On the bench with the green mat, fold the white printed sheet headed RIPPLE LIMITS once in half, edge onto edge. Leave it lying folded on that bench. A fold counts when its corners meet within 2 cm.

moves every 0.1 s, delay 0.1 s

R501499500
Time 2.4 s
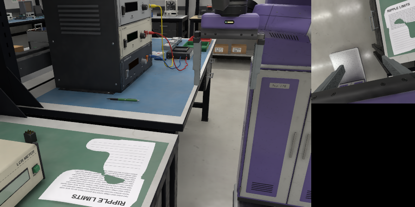C523 R537551395500600500403500526110e564520466

R497499499500502500500e501494501
R491500497500505500495e502484501
R487501495500508500500e502478500
R485501494500510500497e501476499
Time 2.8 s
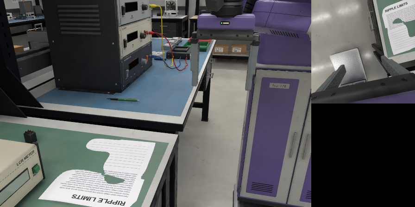C523 R534551394500600500405500531105e564516467

R483502493500510501500e500476497
R481504493500511501496e500477495
R479505493500512500500e498479493
R478505492499513501496e497479491
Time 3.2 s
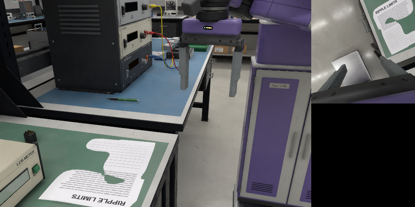C523 R526553391500600500411500546098e564506465

R477508491499514501500e494486489
R476511491500514501495
R475513491500514501500
R474514491500515501496
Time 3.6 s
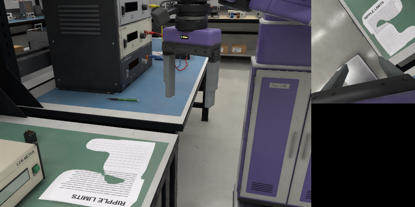C523 R515558388500600500423500564089e560500460

R473515490500516500500e487505484
R474515489500516500495
R474515489500516501500
R473517490500516501496
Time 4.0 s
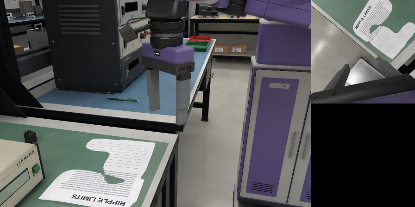C523 R503565383501600500441500581080e554503452

R472518490500516501500
R471519488500516501495
R472520488500515501500e487509478
R473520490500515501496
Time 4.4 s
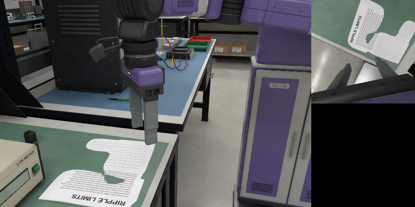C523 R490574379501600500462500593071e548508443

R474519491500515501500
R475519491500515501496
R476518491500514501500
R476518492500514502497
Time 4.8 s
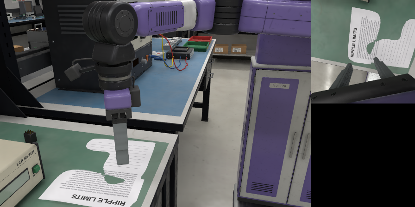C523 R479583375501600500485500599063e542513432

R477519492500513501500
R479518493500512501497
R481518493500511501500
R482517493500510501500
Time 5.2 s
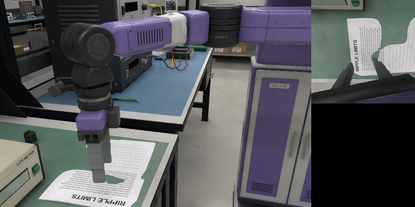C523 R469592372500600500504500600057e539519421

R484517494500509501500
R486516496500509501500
R491511497500506501500
R497503498500502501503
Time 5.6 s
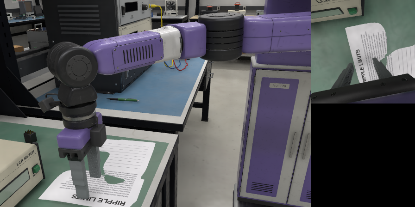C523 R462599370500600500517500599057e537524409

hold
R501498500
R501498500500500501497
hold
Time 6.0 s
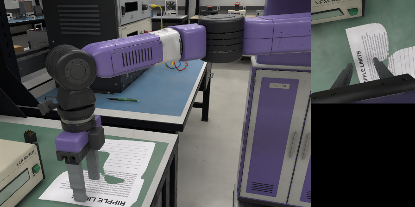C523 R461600369500600500519500598060e537525408

R501498501500500500500
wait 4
R501498500
R501497500
hold
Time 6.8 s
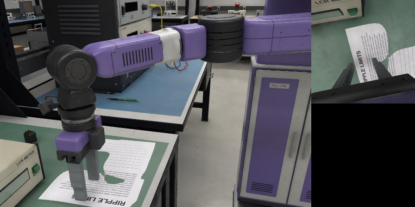C523 R461600369499600500519500598055e537525408

hold
hold
R501501500
R501504500
R501506501
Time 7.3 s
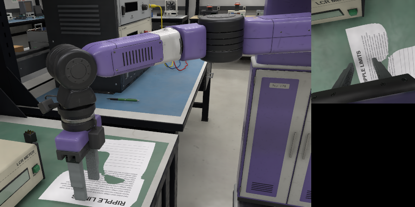C523 R461600369499600500519500598055e537525408

R502506502
R502506503
R501505503
R501504501
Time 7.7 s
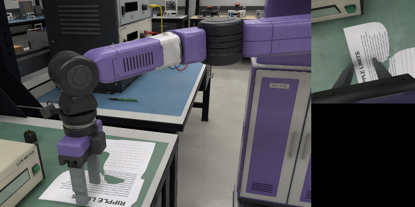C523 R462603370500600500519500598055e537527409

R501502500
R501500500
R501499501
R501500501
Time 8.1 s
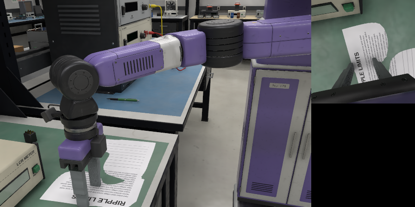C523 R462605370500600500519500598055e537528409

hold
hold
R501500500500500500496
hold
hold
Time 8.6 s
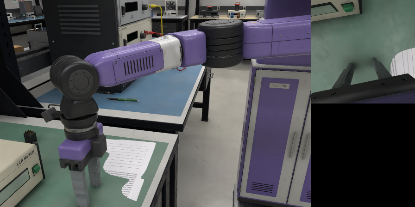C523 R462605371499600500519500598052e537528409

hold
R501500500500500500495
hold
hold
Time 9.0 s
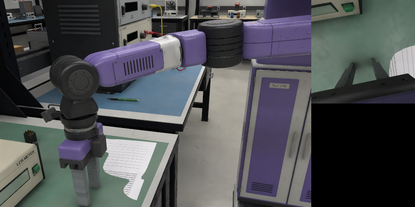C523 R461605371500600500519500598047e537528409

hold
R502500499500500500496
hold
R501500500
hold
R501500500500500500495
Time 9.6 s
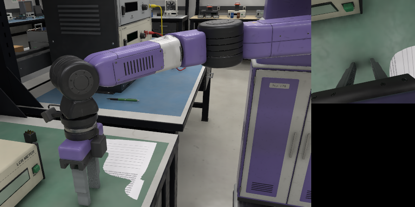C523 R462605370500600500519500598043e537528409

hold
R502499500
hold
R501499500500500500496
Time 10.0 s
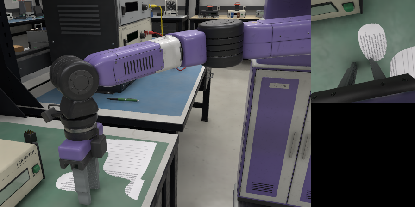C523 R462605370500600500519500598039e537528409

hold
hold
hold
R501499500500500500496
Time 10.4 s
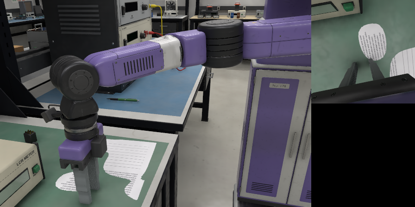C523 R462605370500600500519500598035e537528409

R500499501
hold
hold
R501499500500500500495
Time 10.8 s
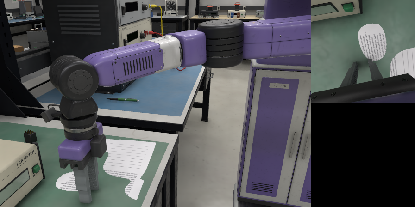C523 R462605370500600500519500598031e537528409

hold
hold
R501499500500500500496
hold
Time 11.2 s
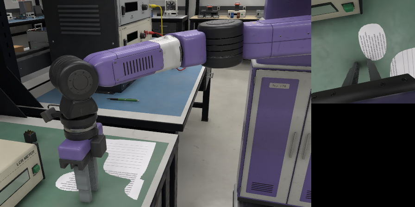C523 R461605370500600500519500598022e537528408

hold
hold
R501499500500500501497
hold
R501499501500500500500
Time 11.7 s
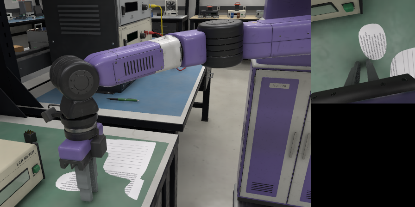C523 R462605370499600500519500598019e537528409

hold
R501499500
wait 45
R501499500500500500496
hold
hold
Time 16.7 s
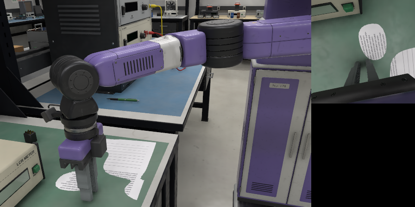C523 R462605371500600500519500598019e537528409

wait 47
R501499500500500500496
R502499500
hold
hold
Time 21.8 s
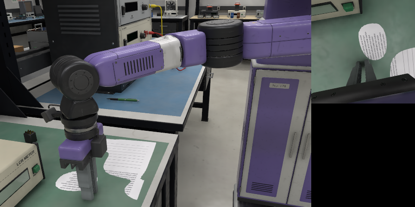C523 R462605370500600500519500598011e537528409

hold
hold
R501499500500500500497
hold
hold
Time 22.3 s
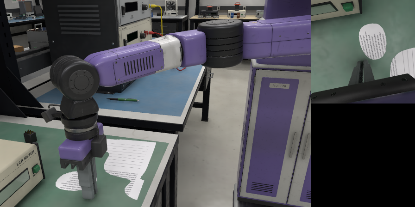C523 R462605370500600500519500598007e537528409

hold
R500500500500500500497
hold
R501500500500500500507
hold
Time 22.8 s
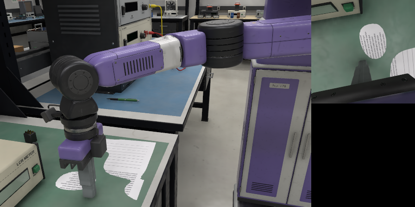C523 R462605370500600500519500598000e537528408

hold
hold
R501500500500500500495
R501499500
hold
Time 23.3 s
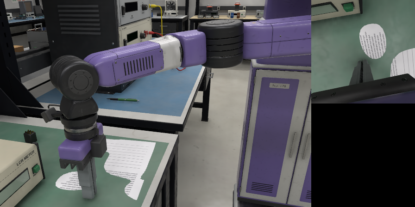C523 R462605370500600500519500598004e537528409

hold
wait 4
R502493501
R502488503
R502486506
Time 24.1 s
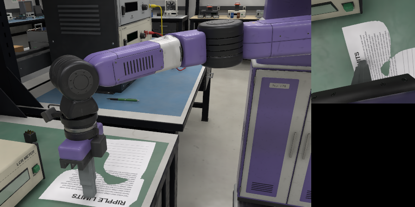C523 R462605370500600500519500598000e537528409

R503487509500500500514
R503489513500500500511
R504490518500500500525
R506491522e504493524
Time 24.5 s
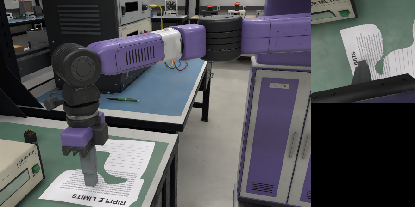C523 R462600375500600500519500598000e538525414

R506492525500500500524
R506494526
R506497525500500500509
R505499525
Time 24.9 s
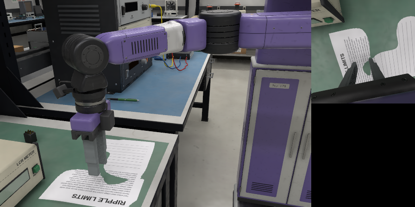C523 R465597385499600500519500598035e540523425

R505500525500500500507
R505501525e506499518
R505502525500500500504
R504503523
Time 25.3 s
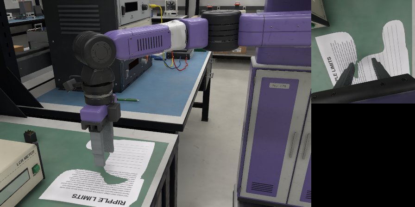C523 R466597395499600500519500598051e543524434

R504504521
R504503517
R504504514
R503507511
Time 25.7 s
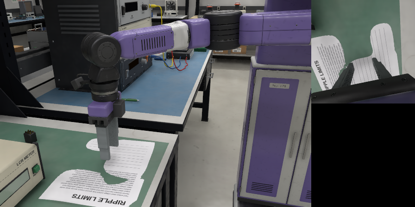C523 R468599405499600500519500598055e546525440

R503508509
R502505505
hold
hold
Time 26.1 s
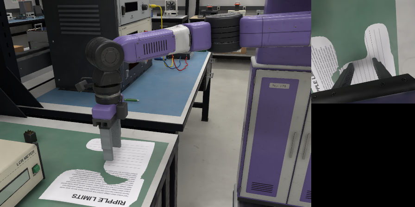C523 R469603409499600500519500598055e547527443

hold
R501499500
R502501500
R501502500
R500503500
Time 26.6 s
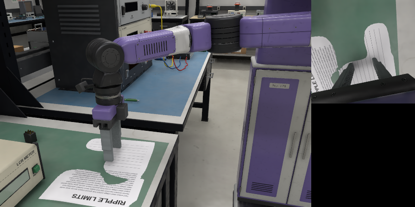C523 R469604409499600500519500598055e547527443

R501503499
R501502500
R501500502
R502498503
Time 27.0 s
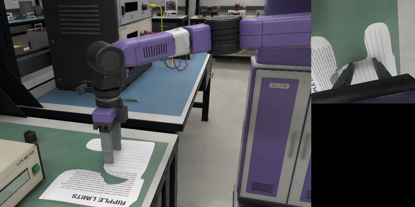C523 R469605409499600500519500598055e547528442

R502498504
R502498505500501500500
R503498506
R504498507
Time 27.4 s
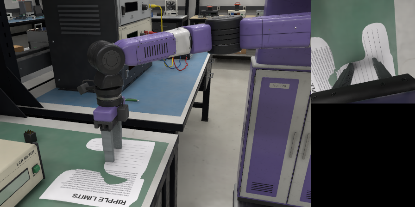C523 R469605411499600500519500598055e548528444

R503499507
R503499506
R503498506500501500500
R502498506
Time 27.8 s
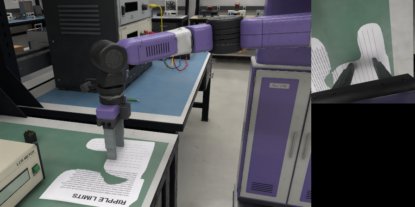C523 R471605414499600500520500598055e549529446

R502499505
R503499504
R502498502
hold
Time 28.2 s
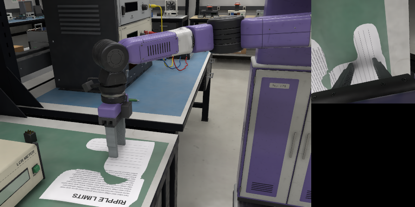C523 R471605416499600500520500598055e550529448

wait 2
R501499500
R501500500
R501500501
R501500501
R501500502
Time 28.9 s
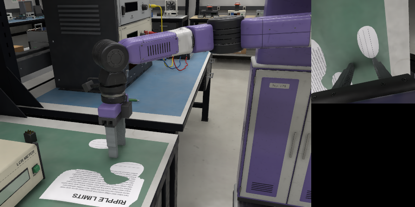C523 R471605416499600500520500598055e550529448

R502500503
R502500504
R502500505500501500500
R502500505
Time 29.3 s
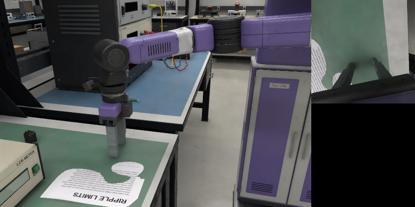C523 R471605417499600500520500598055e550529448

R503500506
R503500505
R502500505
R502500504
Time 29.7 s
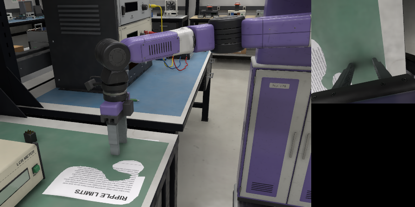C523 R472605419499600500521500598055e551529450

R502500504
hold
hold
hold
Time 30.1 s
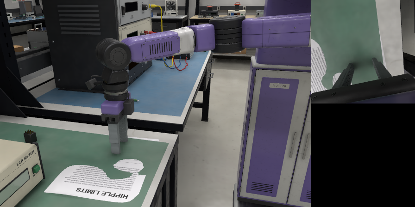C523 R472605421499600500521500598055e552529451

R502500502
R503500504500501500500e501497503
R504500505
R504500506
R504500507500501500500
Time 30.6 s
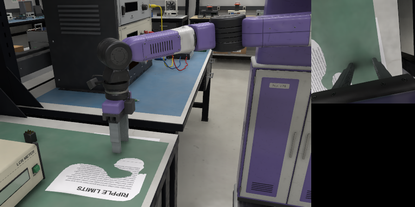C523 R473605422499600500522500598055e552528452

R504500507
R505500508
R505500508500501500500
R505500509
